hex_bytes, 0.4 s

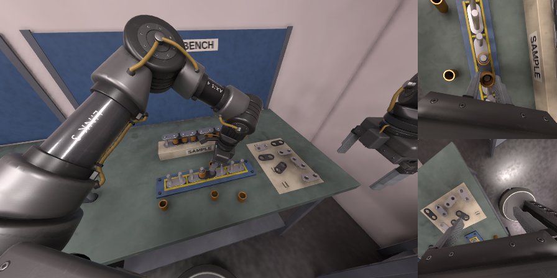R 406 302 238, 0 100 0, -3 0 -100, 110. L 17 452 359, -31 95 4, 14 0 99, 29. Base. Camera 533, 0 66 75, 100 0 0

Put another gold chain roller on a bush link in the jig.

8008008008008008000007FE805817800800800FF3800800800
